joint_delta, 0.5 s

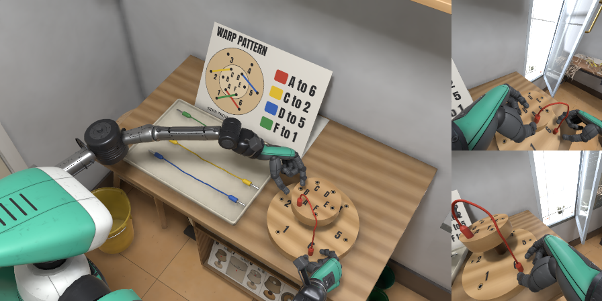R joints 86 87 -84 105 -89 19 -122, 599 -338 69, 33 69 -64, 91 -42 0, 19, tips 15 23 124, 15 71 125, 7 43 74, -10 40 66, -22 40 59. L joints 108 2 -82 55 92 -45 51, 656 -204 203, -16 -65 -74, -97 26 -1, 20, tips 15 -23 124, 15 -71 126, 6 -44 74, -10 -40 66, -21 -39 59. Torso joints 156. Base. Camera 60 -647 1356, 38 45 -80, 72 -69 -5

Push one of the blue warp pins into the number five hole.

R508529517501583525422499t500500500i500500500m500500500r500500500l500500500 L500500500500500500500499t500501500i500500500m500500500r500500500l500500499 B500500500
